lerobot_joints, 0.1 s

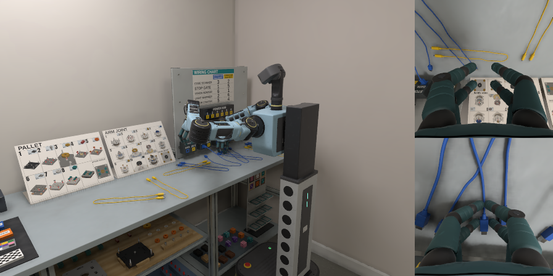R joints 97 15 -118 66 108 -71 -55, 554 -92 15, -3 0 -100, -19 98 0, 0, tips 19 -7 132, 19 8 132, -19 15 131, -19 -15 131. L joints 132 84 -114 123 93 -91 -52, 424 341 206, 27 0 -96, 0 100 0, 24, tips 19 20 131, 19 -20 131, -19 -20 131, -19 20 131. Torso joints 678. Base. Camera -796 1302 626, 71 -65 -25, -68 -73 -2
{"right_j1.pos": 96.7, "right_j2.pos": 14.9, "right_j3.pos": -117.5, "right_j4.pos": 66.2, "right_j5.pos": 108.3, "right_j6.pos": -70.7, "right_j7.pos": -54.5, "right_grip.pos": 0, "right_thumb_x.pos": 18.6, "right_thumb_y.pos": -7.0, "right_thumb_z.pos": 131.8, "right_index_x.pos": 18.6, "right_index_y.pos": 8.3, "right_index_z.pos": 131.8, "right_middle_x.pos": -18.6, "right_middle_y.pos": 15.3, "right_middle_z.pos": 130.7, "right_ring_x.pos": -18.6, "right_ring_y.pos": -15.2, "right_ring_z.pos": 130.7, "left_j1.pos": 132.4, "left_j2.pos": 84.4, "left_j3.pos": -113.9, "left_j4.pos": 123.3, "left_j5.pos": 93.3, "left_j6.pos": -90.8, "left_j7.pos": -51.7, "left_grip.pos": 22, "left_thumb_x.pos": 18.6, "left_thumb_y.pos": 20.1, "left_thumb_z.pos": 131.0, "left_index_x.pos": 18.6, "left_index_y.pos": -20.2, "left_index_z.pos": 130.7, "left_middle_x.pos": -18.6, "left_middle_y.pos": -20.5, "left_middle_z.pos": 130.9, "left_ring_x.pos": -18.6, "left_ring_y.pos": 20.1, "left_ring_z.pos": 131.1, "t1.pos": 678.3, "forward.pos": 0.0, "left.pos": 0.0, "turn_left.pos": 0.0}

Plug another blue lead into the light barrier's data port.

{"right_j1.pos": 96.5, "right_j2.pos": 14.7, "right_j3.pos": -117.5, "right_j4.pos": 65.8, "right_j5.pos": 108.4, "right_j6.pos": -70.8, "right_j7.pos": -54.7, "right_grip.pos": 0, "right_thumb_x.pos": 18.6, "right_thumb_y.pos": -0.6, "right_thumb_z.pos": 130.8, "right_index_x.pos": 18.6, "right_index_y.pos": 1.9, "right_index_z.pos": 130.9, "right_middle_x.pos": -18.6, "right_middle_y.pos": 15.7, "right_middle_z.pos": 131.0, "right_ring_x.pos": -18.6, "right_ring_y.pos": -16.2, "right_ring_z.pos": 130.7, "left_j1.pos": 132.4, "left_j2.pos": 84.3, "left_j3.pos": -113.9, "left_j4.pos": 123.3, "left_j5.pos": 93.3, "left_j6.pos": -90.8, "left_j7.pos": -51.7, "left_grip.pos": 22, "left_thumb_x.pos": 18.6, "left_thumb_y.pos": 20.1, "left_thumb_z.pos": 130.5, "left_index_x.pos": 18.6, "left_index_y.pos": -20.3, "left_index_z.pos": 130.7, "left_middle_x.pos": -18.6, "left_middle_y.pos": -21.1, "left_middle_z.pos": 130.9, "left_ring_x.pos": -18.6, "left_ring_y.pos": 20.0, "left_ring_z.pos": 131.1, "t1.pos": 678.1, "forward.pos": 0.1, "left.pos": 0.1, "turn_left.pos": 0.0}
